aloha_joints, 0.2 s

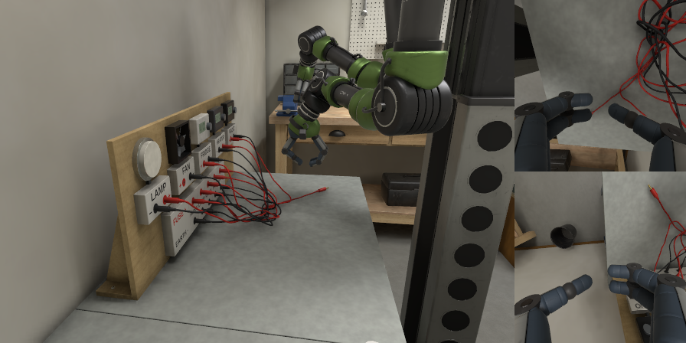R joints 37 -20 136 -25 -83 -127, 313 -431 1072, 21 0 -98, -1 100 0, 20, tips 0 -19 130, 12 18 131, -12 18 131. L joints -67 -8 105 -30 -78 -116, 264 -99 938, -8 -4 -100, 99 -9 -8, 20, tips 0 19 129, 12 -18 131, -12 -18 131. Torso joints 795. Base. Camera 225 874 1252, 18 -93 -33, -98 -18 -2
[-1.163, -0.138, 1.833, -0.529, -1.360, -2.024, 0.15, 0.000, 0.019, 0.129, 0.012, -0.018, 0.131, -0.012, -0.018, 0.131, 0.646, -0.341, 2.378, -0.430, -1.447, -2.223, 0.16, 0.000, -0.019, 0.130, 0.012, 0.018, 0.131, -0.012, 0.018, 0.131, 0.795, 0.000, 0.000, 0.000]

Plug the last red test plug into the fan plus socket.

[-1.286, -0.044, 1.611, -0.517, -1.107, -2.148, 0.15, 0.000, 0.019, 0.129, 0.012, -0.017, 0.131, -0.012, -0.018, 0.131, 0.647, -0.341, 2.378, -0.429, -1.447, -2.224, 0.16, 0.000, -0.019, 0.130, 0.012, 0.018, 0.131, -0.012, 0.018, 0.131, 0.795, 0.000, 0.000, 0.000]
